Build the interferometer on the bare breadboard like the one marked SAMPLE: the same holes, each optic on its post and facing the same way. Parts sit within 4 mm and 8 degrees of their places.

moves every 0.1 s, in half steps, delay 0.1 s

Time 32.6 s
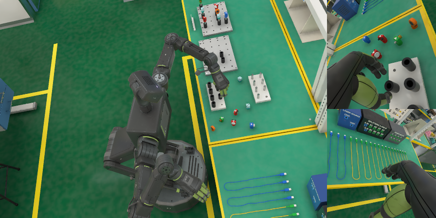C556 R472853376500600500588500452096t515488623i521606624m504606625r487607622l472604602e408857353 L511916544500600500453500588037t515479624i524427625m507428625r490460566l478461559e447871617

hold
L499510502
L498522506500502500500
L499526504
L500524503
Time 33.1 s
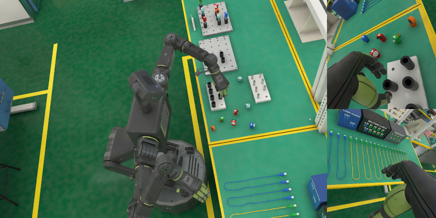C556 R472853376500600500588500452096t515488623i521606624m504606625r487607622l472604602e408857353 L510919545500600500453500588037t515479624i524427625m507428625r490460566l478461559e446872617

L500522500
L500520500
hold
L502502501
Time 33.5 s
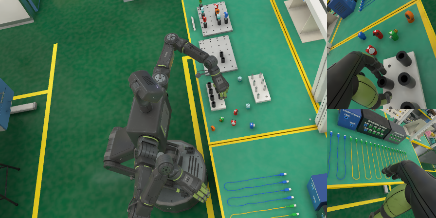C556 R472853376500600500588500452096t515488623i521606624m504606625r487607622l472604602e408857353 L510924545500600500453500589037t515479624i524427625m507428625r490460566l478461559e446872617

hold
hold
Lt500494500i500506500m500506500
Lt500498500i500502500m500501500
Lt501491499i499504500m500504499r500500499l501500499
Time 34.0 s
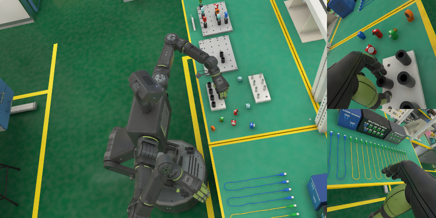C556 R472853376500600500588500452096t515488623i521606624m504606625r487607622l472604602e408857353 L511924545500600500453500589030t515476624i524431625m507431625r490460566l478461559e446872617

Lt500496500i500505500m500505500r500500501l501500500
Lm500505500r500500501
Lt500498501i500505500m500504501
Lt500497500m500504500
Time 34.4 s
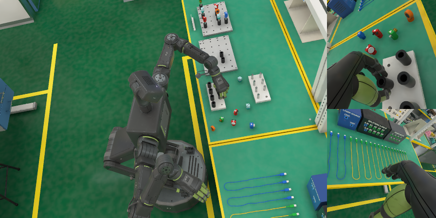C556 R472853376500600500588500452096t515488623i521606624m504606625r487607622l472604602e408857353 L511924545500600500453500589022t515472624i524435626m507435625r490460566l479461559e446872617

Lt500496500i500500499m500504500
Lt500495499i499504499m500503499r500500499
Lt501490497i499506499m499504498r500500497l500500498
Lt501486495i499509498m499506497
Lr500500497l501500497
